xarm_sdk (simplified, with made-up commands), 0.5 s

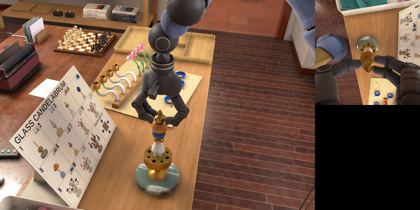R 600 -422 257, 0 1 -100, 64 -76 0, 28, tips 0 -26 159, 15 25 160, -15 24 160. Base. Camera 961 223 861, -38 -71 -59, -89 46 3
arm.set_servo_cartesian([599.8, -421.8, 256.8, -179.8, -0.3, 40.1])
arm.set_gripper_position(157)
arm.move_thumb(0.0, -26.1, 158.7)
arm.move_index(15.2, 24.5, 160.4)
arm.move_middle(-15.2, 24.3, 160.0)
base.move(0.0, 0.0, 0.0)

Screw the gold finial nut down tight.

arm.set_servo_cartesian([599.7, -421.5, 257.1, -179.8, -0.3, 33.7])
arm.set_gripper_position(109)
arm.move_thumb(0.0, -23.7, 158.5)
arm.move_index(15.2, 18.2, 160.4)
arm.move_middle(-15.2, 19.3, 160.0)
base.move(0.1, 0.1, 0.0)
